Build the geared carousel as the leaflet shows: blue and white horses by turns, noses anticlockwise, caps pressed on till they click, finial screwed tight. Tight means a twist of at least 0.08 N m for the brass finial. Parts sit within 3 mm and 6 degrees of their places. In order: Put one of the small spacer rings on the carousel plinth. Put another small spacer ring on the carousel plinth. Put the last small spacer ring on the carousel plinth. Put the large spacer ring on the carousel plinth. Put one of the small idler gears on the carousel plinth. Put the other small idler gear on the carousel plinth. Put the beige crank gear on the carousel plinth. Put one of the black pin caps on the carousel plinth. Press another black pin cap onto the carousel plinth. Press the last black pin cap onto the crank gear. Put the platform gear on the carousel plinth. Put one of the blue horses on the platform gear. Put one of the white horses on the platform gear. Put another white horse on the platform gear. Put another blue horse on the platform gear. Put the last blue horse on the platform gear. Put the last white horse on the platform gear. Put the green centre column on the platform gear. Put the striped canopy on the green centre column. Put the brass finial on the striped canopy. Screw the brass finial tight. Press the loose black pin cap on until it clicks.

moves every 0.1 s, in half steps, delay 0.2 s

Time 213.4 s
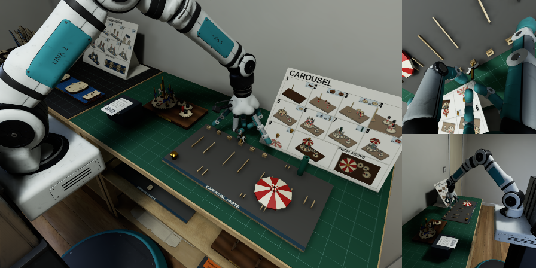C539 R541635422516599496562493578020t500482633i611464631m511514633r489515633l387464630e456514386

R498498500
hold
R496498499
R496498499
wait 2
R500512502
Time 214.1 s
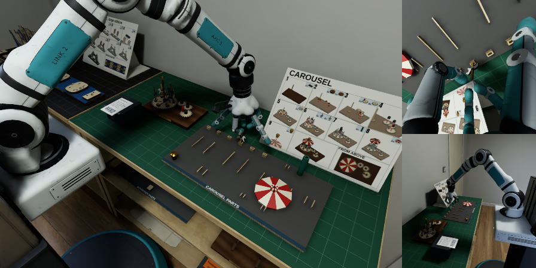C539 R541635422517599496562493578020t500482633i611464631m511514633r489515633l387464630e456514386

R500526502500498500500
R500534500
R500532500
R498526500
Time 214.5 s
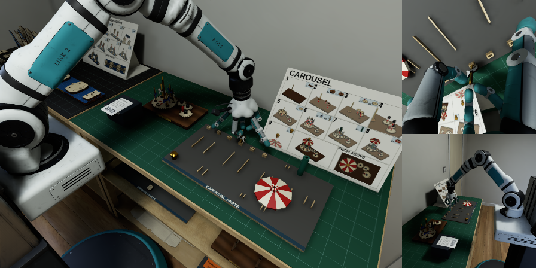C539 R541639423516599496562493578020t500482633i611464631m511514633r489515633l387464630e457515387

R498516500
hold
R498500498
Rt500502500m499499500r501499500
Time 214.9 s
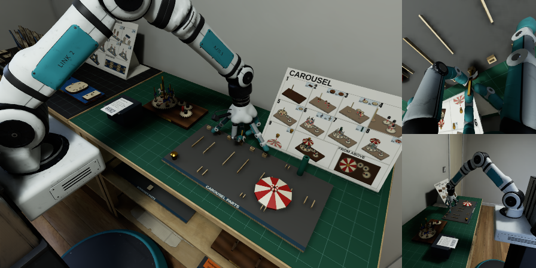C539 R541644423516599496562493578020t500482633i611464631m511514633r489515633l387464630e460518388

Rt500505500m497496500r503496500
hold
Rt500505500m497496500r503496500
Rt500505500m497496500r503496500
Rt500505500m497496500r503496500
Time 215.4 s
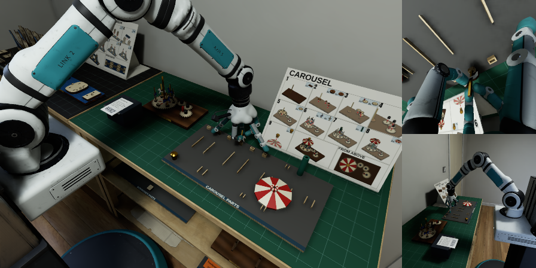C539 R541644422516599496562493578013t500486633i611464631m509512633r491512633l387464630e460518388

Rt500505500m497496500r503496500
Rm496495500r504495500
Rt500502499i501500499m498498498r502498498
Rt500504496i499500501m496496495r504496495l502500502
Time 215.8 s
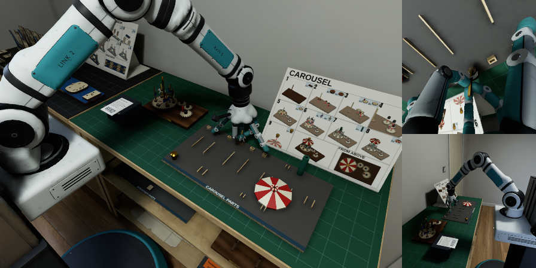C539 R541644423517599496562493578004t500491633i611464631m507508634r493508634l387464630e460518388

Rt500508492i496501503m494494492r505494492l505502505
Ri494502505l508502506
Rt500509493i493502506m494493493r506493493l507502506
Ri494502505l506502505
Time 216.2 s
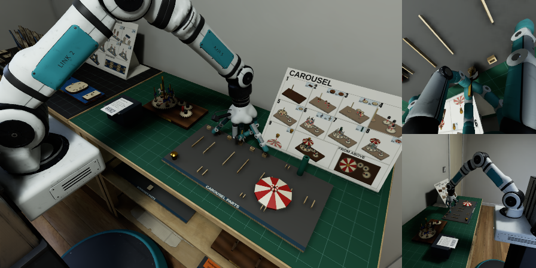C539 R541644423516599496562493578003t500492633i608464633m507507634r494508633l390464632e460518388

Ri494502505l506502504
R500492500l505502504
R500484500
R498478498l505502503
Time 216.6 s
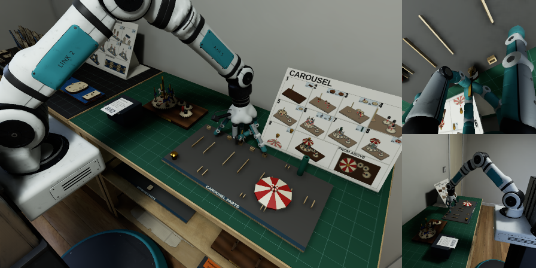C539 R541644422516599496562493578002t500492633i601467639m506508634r494508633l399467639e460518388

R498476498l501500501
R498472498
R500470500l501500501
R498480500l501500501
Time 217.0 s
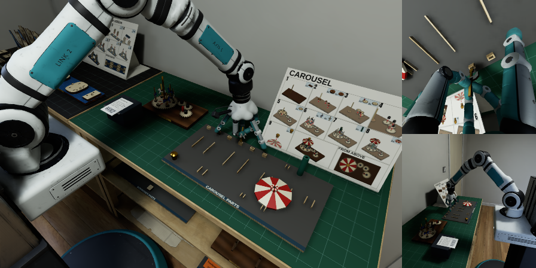C539 R541640422516599496562493578002t500492633i600467640m506508634r494508633l402468641e458516387

Rm495493494l500500499
hold
hold
R498476498
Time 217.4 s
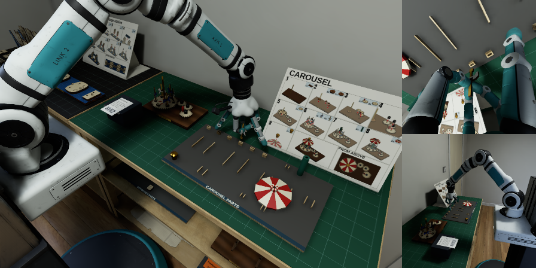C539 R541636423516599496562493578002t500492633i600467640m506508634r494508633l403468642e457515387

R496452501
R482426506
R462416516
R438424529
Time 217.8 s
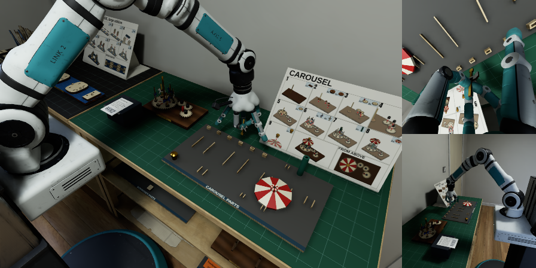C539 R540630423517599496562493578002t500492633i600467640m506508634r494508633l405469643e455512386

R418444539500498502500
R404468546
R397486549
R397496551
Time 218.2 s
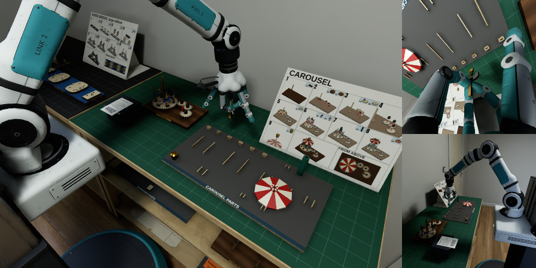C539 R526616430516599496561493579002t500492633i600467640m506508634r494508633l405469643e443503384

R397498551502498500500
R397498549
R395498548502498502500
R397498549
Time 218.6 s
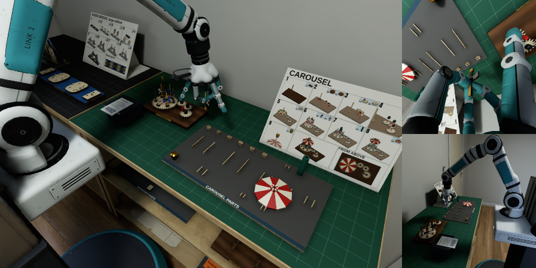C539 R503615441517599497560492579002t500492633i600467640m506508634r494508633l405469643e432497386

R397498549
R397498549502498502500r506492492
R399498549
R399500549
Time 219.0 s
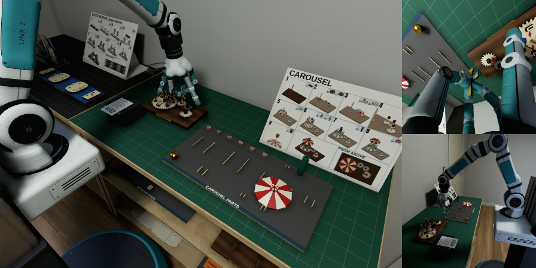C539 R481615453516599497560493580002t500492633i600467640m506508634r494508633l405469643e422494387

R400502552500498502500
R405512557
R419524560502498502500
R452542559
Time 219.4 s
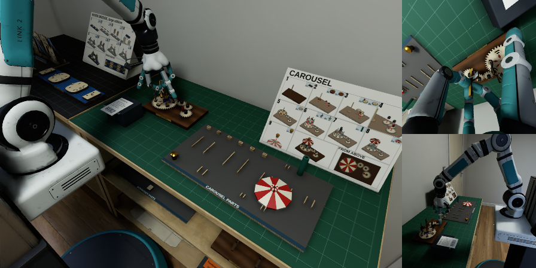C539 R459615464516599497559493581002t500492633i600467640m506508634r494508633l405469643e415494390

R486554556
R508562547
R518558539
R515544524m496493495
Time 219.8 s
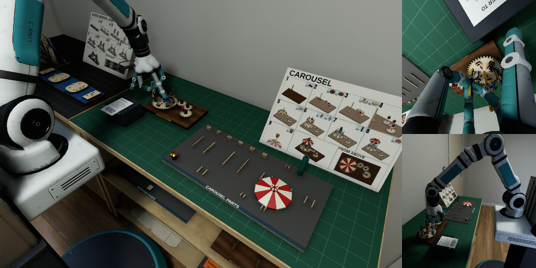C539 R451625477515599497558493581002t500492633i600467640m506508634r494508633l405469643e414499401

R508528508
R502512498
R500502498
hold
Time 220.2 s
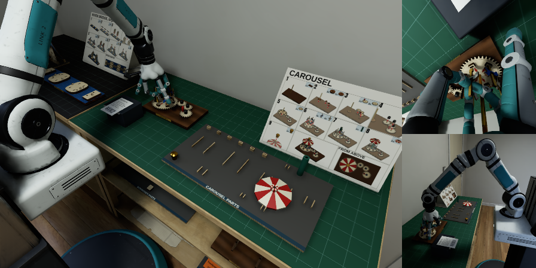C539 R453634482515599497558493581002t500492633i600467640m506508634r494508633l405469643e418506410

hold
hold
hold
R501498496
R503496495
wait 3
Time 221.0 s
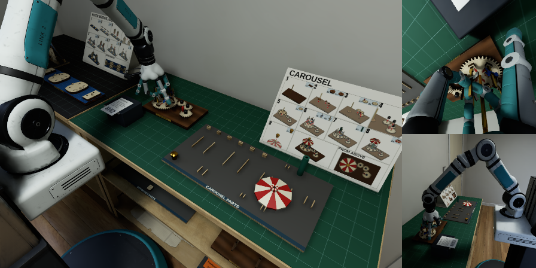C539 R453634482515599498558493581002t500492633i600467640m506508634r494508633l405469643e418506410

R498508498502502500500
R498518498502506500500m496494495r505491492
R498522498
R500518498
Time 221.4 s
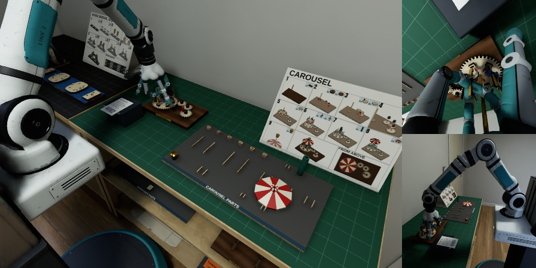C539 R453635482515599498559493581002t500492633i600467640m506508634r494508633l405469643e418506410

R500510498
Rm494493493
hold
hold
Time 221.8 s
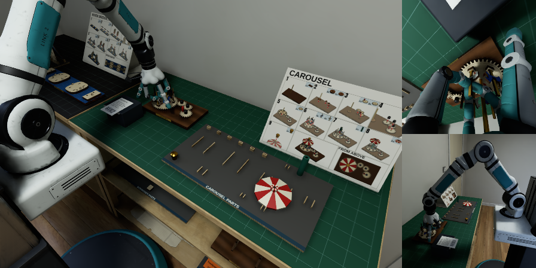C539 R453639482515599498560493579002t500492633i600467640m506508634r494508633l405469643e419508412

hold
hold
hold
hold
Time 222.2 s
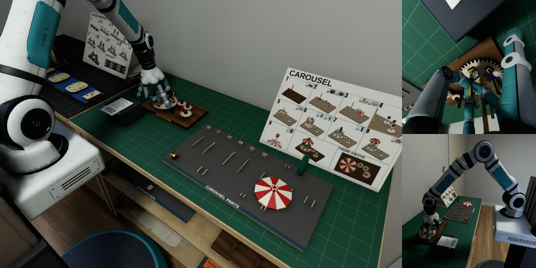C539 R453639482515599498560492579002t500492633i600467640m506508634r494508633l405469643e419508412

hold
hold
R501498496502496502500t500510491m493491491r506489490l495498496
R503498497502494502500t500510492i501500499m493491492r506490491l496499497
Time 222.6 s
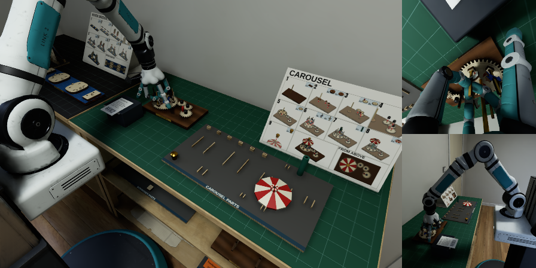C539 R453639482515599498560492579002t500492633i600467640m506508634r494508633l405469643e419508412

R503498497500496500500t500504497i501500500m498497497r502497497l498500499
Rt500499500m500501500r500501500l499500500
hold
Rt500498500i499500501m501501500r499501500
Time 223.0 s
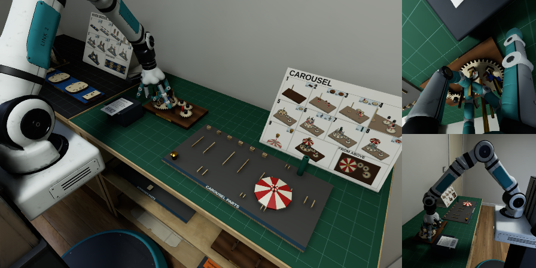C539 R453639482514599499558493581002t500492633i600467640m506508634r494508633l405469643e419508412

Rm501501500r499501500
Rt500496500i503499498m502502500r499502500l497499498
Rt500495500i506498495m502504499r498503499l492497495
R501494496i509497493m501503499l488496491
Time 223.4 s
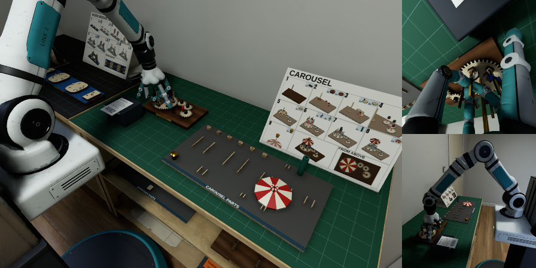C539 R453639482514599499558493581006t500490633i599467640m507509634r493509634l405469643e419508412

R501476496i508498494r499502499l489496492
R501452496i507498494r500501500l494498495
R501424494l496499497
R505404487500498500500t500498500i504499497m501501500r499501500l494498495
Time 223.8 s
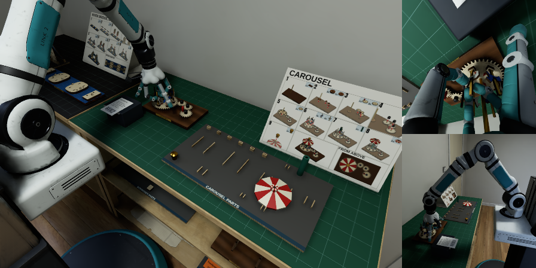C539 R453636482514599499558493581014t500485633i607465635m509512633r491512632l394466636e418506409

R514400464t500495500i507498494m503504500r497504500
R522412437500500502500t500492500i506498494m505507500r495507500l496499496
R531440415t500493500i503499497
R539466400500500502500i502499498m503504500l497499497
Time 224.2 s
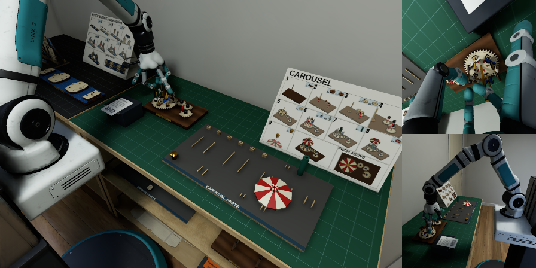C539 R455619478515599499557492582017t500483633i610464632m510513633r490513632l390464631e416499400

R542484393500498502500i502499498l497499497
R545494391500498502500l497499497
R552498395l497499497
R563500401500500502500
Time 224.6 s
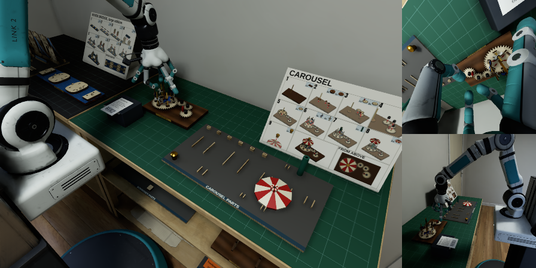C539 R462610458513599500557493582031t500476633i612464630m514519633r486519633l389464631e414491384

R575500410500498502500
R583500420500498502500
R593498430498500502500
R601498440498500502500
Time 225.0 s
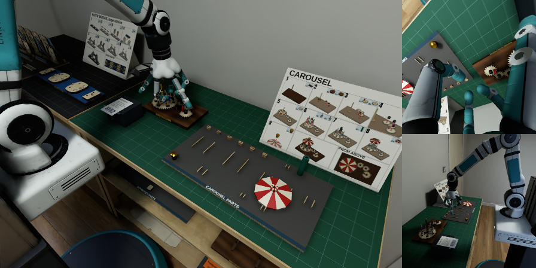C539 R475610437511599500556493583031t500476633i613463629m514519633r486519633l389464631e414489374

R606500448500498502500
R607500452
R606500454500500502500
R606498454
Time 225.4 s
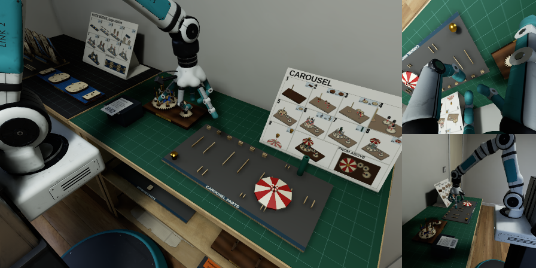C539 R496610424509600500555495583031t500476633i613463629m514519633r486519633l388464630e423491374

R607498452500498500500
R605498453500498500500
R605500453500498502500
R605500453
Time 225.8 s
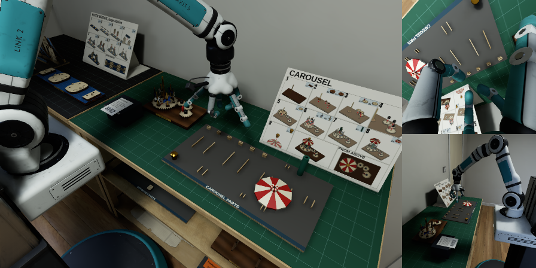C539 R520610414507600501554496584031t500476633i613463629m514519633r486519633l388464630e436496375

R605498452
R605498452500500500500
R605498453500498502500
R604500455
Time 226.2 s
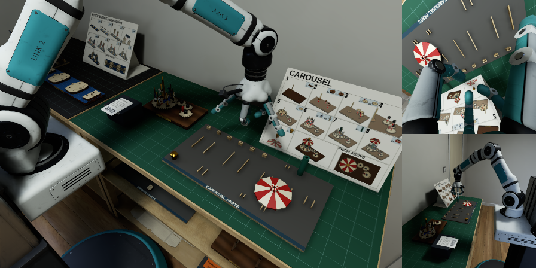C539 R543610404505600501554497584031t500476633i613463629m514519633r486519633l388464630e451505374

R600502457
R595508458500500500500
R584520463
R572534469
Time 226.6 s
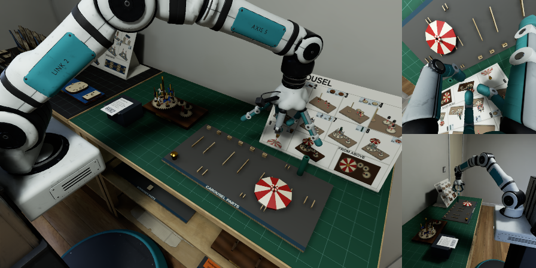C539 R565611394503600501553498585031t500476633i613463629m514519633r486519633l388464630e467520372

R559546474500498498500
R544566479
R527578488500500500500
R511566494
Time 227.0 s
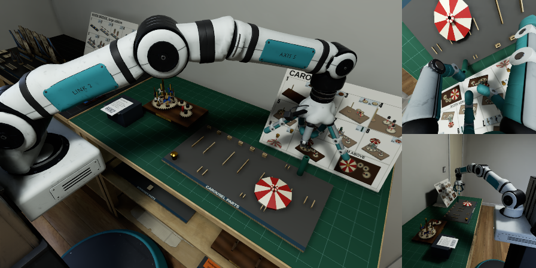C539 R582618387502600501552498585031t500476633i613463629m514519633r486519633l388464630e480543370

R502542498
R498516500
hold
hold
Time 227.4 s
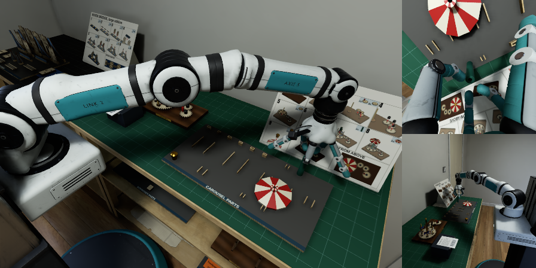C539 R586632385502600501552499585031t500476633i613463629m514519633r486519633l388464630e485557370

hold
hold
R496498501
R493496503
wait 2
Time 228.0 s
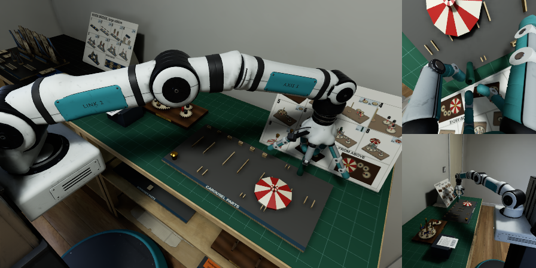C539 R586633386502600501552498585031t500476633i613463629m514519633r486519633l388464630e485557370

hold
R498514500
R500530502
R500532502
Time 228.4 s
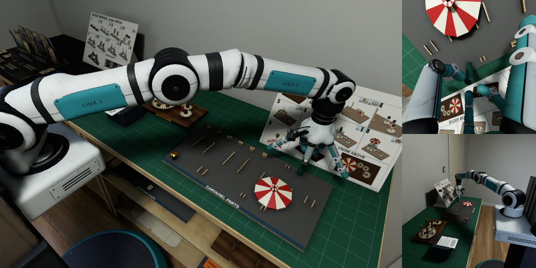C539 R586633386502600501552498585031t500476633i613463629m514519633r486519633l388464630e484556370

R498520502500498498500
R496508499
hold
hold
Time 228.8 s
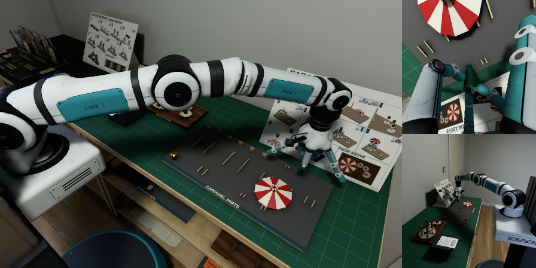C539 R586639386502600501552498586031t500476633i613463629m514519633r486519633l388464630e485559370

Rt500502500m499498500r501499500l499499499
Rt500505500m497496500r503496500
Rt500505500m497496500
Rt500505500m497496500r503496500l499500499
Rt500505500m497496500r503496500
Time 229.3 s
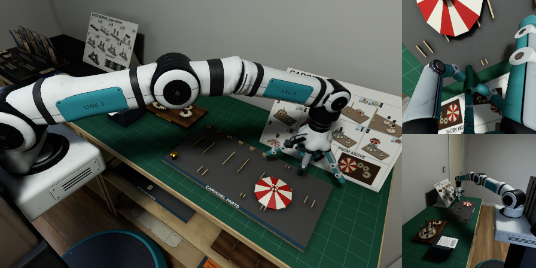C539 R586639386503600501551498586028t500478633i613463629m513518633r487518633l388463630e485558370

Rt500505500m497496500r503496500
Rt500505500m497495500r503496500
Rt500501499m499499499r501499499
Rt500503496i499501501m497497496r502497497l499500499
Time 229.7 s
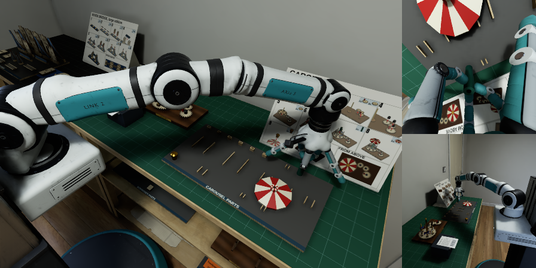C539 R586639386503600501551498586017t500484633i613463629m510514633r490514633l389464631e485558370

Rt500507494i496502504m496494494r504495495l502501502
Rt500508494i494502505m495493494r505494495l506502505
Ri494502505l507502506
Ri494502505l507502506
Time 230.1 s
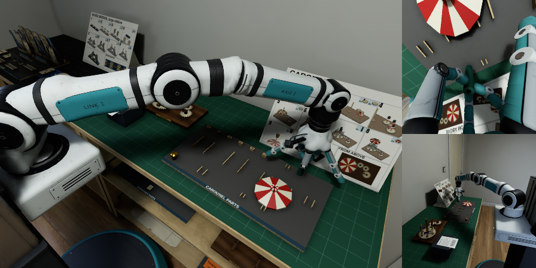C539 R586639386503600501551498586015t500485632i612464630m509513633r491512632l390464632e485558370

R498490500i494502505l506502505
R498482500i494502505
R496476499i494502504
R496474499
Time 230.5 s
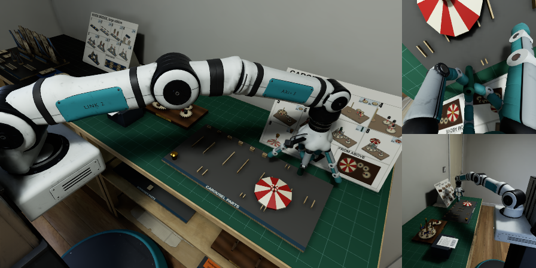C539 R586639386503600501551498586014t500485632i605466636m509512632r491512632l397467638e485558370

R496472499
R498472500i496501502
R498480500i495501503
Ri494502503
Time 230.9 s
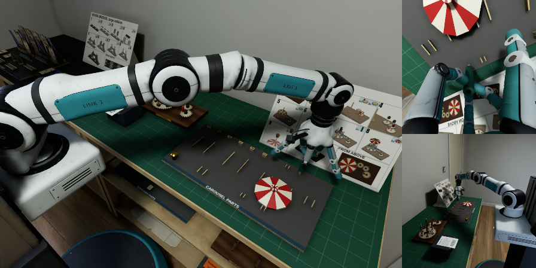C539 R586634386503600501551498586014t500485632i599468640m509512632r491512632l401468641e484556370

R496496499
hold
R493496503i496501502m497494496
R480492514t500506496m497495496r504496496
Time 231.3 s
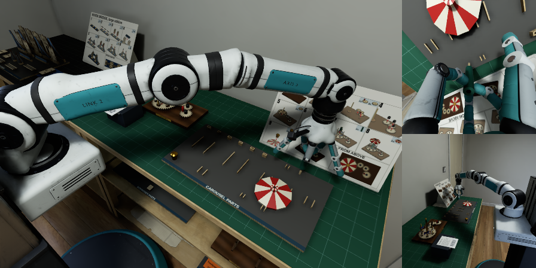C539 R586632386503600501551498586014t500485632i593470644m509512632r491512632l401468641e484555370

R463484529m497495497
R441476546t500505497m497496497r503497497
R422472558
R414468567500498500500
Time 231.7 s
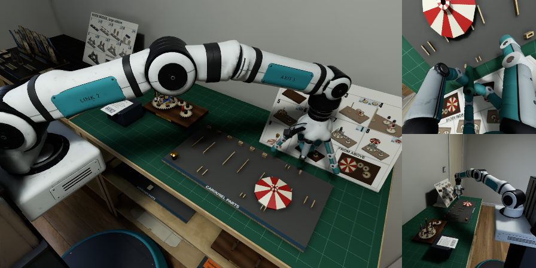C539 R583631389503600501551498586014t500485632i589471645m509512632r491512632l401468641e482548371

R411468570500498502500
R408468572500498502500
R408468574500498502500m498496498r503497498
R408468574500498502500
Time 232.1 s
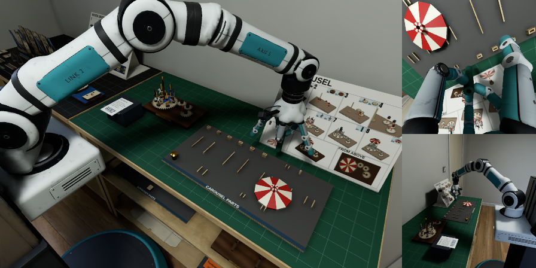C539 R565625403503600501551498586014t500485632i589471645m509512633r491512632l401468641e471527377

R408468572500496502500m498496497
R409468570t500504497
R409468570502498502500
R410468572502498502500
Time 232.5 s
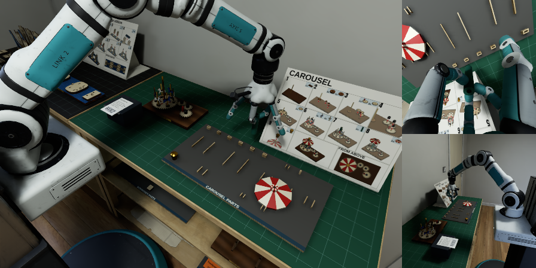C539 R546618419503600500549499587015t500485632i589471645m510512633r491513633l401468641e458514382

R410468572500496502500
R410468572500496502500
R411468570
R411468570502498502500
